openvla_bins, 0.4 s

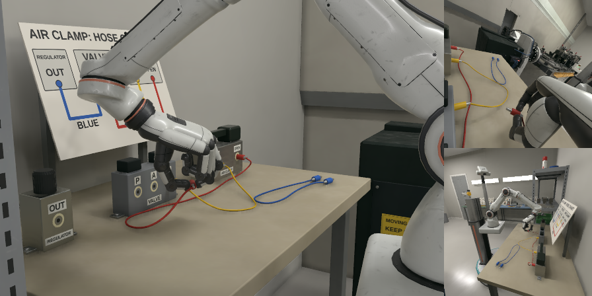R -57 88 985, 12 92 37, 98 -17 10, 1, tips 24 49 154, 26 79 156, 9 64 89, -15 61 80, -31 59 72. Base. Camera 338, 0 -98 -19

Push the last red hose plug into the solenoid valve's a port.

123 129 142 131 71 110 0 128 128 128 128 128 128 128 128 128 128 128 128 128 128 128 128 128 128
